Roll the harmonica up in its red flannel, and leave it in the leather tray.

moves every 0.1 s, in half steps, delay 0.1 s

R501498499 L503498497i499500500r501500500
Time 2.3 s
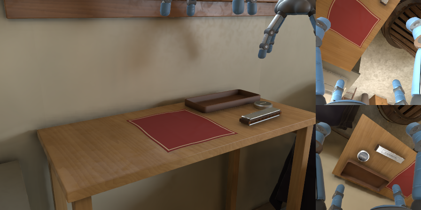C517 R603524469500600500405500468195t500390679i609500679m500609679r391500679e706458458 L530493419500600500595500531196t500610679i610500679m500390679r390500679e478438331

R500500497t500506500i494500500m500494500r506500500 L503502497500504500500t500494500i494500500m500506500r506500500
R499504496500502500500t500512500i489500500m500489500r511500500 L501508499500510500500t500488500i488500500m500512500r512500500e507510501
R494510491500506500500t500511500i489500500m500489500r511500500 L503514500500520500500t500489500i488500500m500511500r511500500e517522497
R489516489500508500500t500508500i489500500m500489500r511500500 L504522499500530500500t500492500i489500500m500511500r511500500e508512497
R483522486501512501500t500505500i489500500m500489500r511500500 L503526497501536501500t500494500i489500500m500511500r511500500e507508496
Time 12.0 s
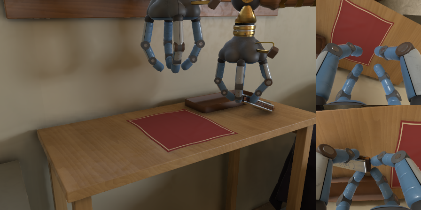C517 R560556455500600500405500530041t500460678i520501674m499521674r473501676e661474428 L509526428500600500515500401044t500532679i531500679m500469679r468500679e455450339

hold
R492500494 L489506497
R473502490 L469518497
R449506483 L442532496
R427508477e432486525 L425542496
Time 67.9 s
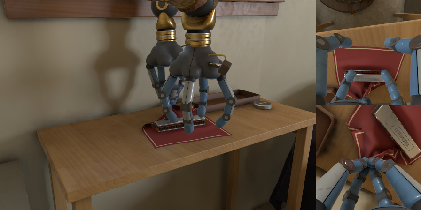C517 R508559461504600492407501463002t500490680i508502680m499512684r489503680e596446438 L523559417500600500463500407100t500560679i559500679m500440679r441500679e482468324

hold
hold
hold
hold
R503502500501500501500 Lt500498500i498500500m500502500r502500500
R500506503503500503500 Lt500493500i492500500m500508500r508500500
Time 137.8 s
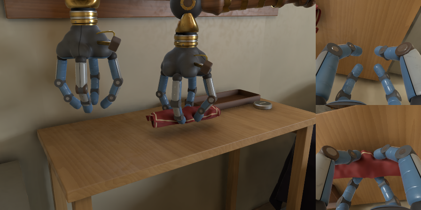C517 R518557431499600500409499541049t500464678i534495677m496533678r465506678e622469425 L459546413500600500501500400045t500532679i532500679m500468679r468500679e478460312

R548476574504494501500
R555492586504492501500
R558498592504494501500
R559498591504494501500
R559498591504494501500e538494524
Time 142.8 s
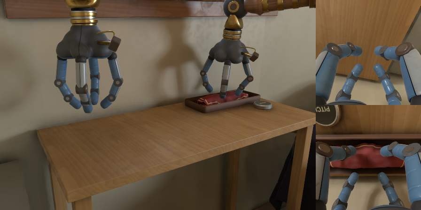C517 R558558495494599511404491525078t500451679i549500679m500548679r451500679e651469436 L459546413500600500501500400045t500532679i532500679m500468679r468500679e478460312

R526446438490500496500m500501500
R533456417487500493500
R533462414489500491500
R527472428490500493500
R519482451492500494500
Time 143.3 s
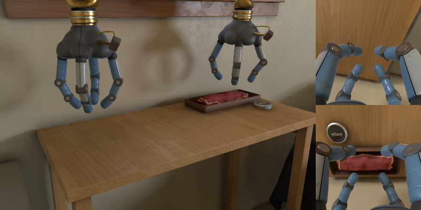C517 R564544479497600504403496525080t500450679i549500679m500549679r451500679e659474428 L459546413500600500501500400045t500532679i532500679m500468679r468500679e478460312

R511490475
R506498489
hold
R503498497499500499500
hold
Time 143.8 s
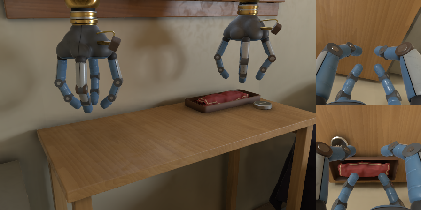C517 R567542472499600501403499525080t500450679i549500679m500550679r451500679e660475424 L459546414500600500501500400045t500532679i532500679m500468679r468500679e478460312

hold
hold
hold
hold
hold
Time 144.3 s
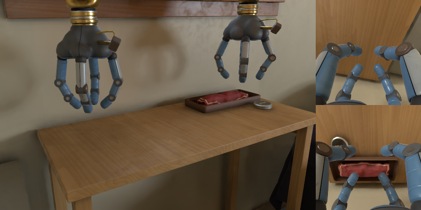C517 R567542472500600500403500525080t500450679i549500679m500550679r451500679e660475425 L459546413500600500501500400045t500532679i532500679m500468679r468500679e478460312

hold
hold
hold
hold
hold
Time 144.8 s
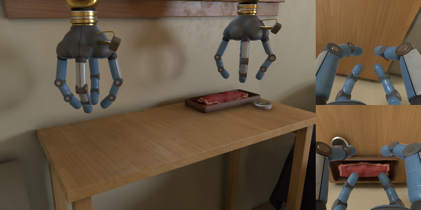C517 R567542472500600500403500525080t500450679i549500679m500550679r451500679e660475425 L459546413500600500501500400045t500532679i532500679m500468679r468500679e478460312

done
